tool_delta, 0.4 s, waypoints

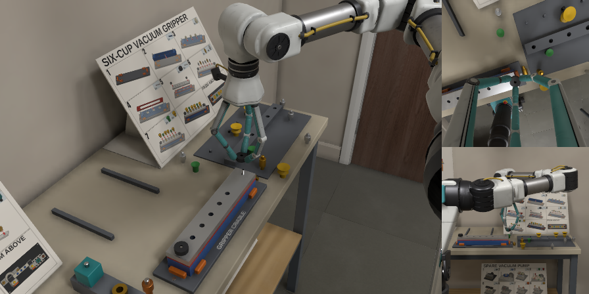R 35 569 755, -1 100 1, 98 0 21, 21, tips 0 -17 199, 14 8 199, -15 9 200. Base. Camera 659, -1 59 81, 100 2 0

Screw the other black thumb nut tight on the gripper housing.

R481498506500498488485t500511497i486492495m514492495 B500500500
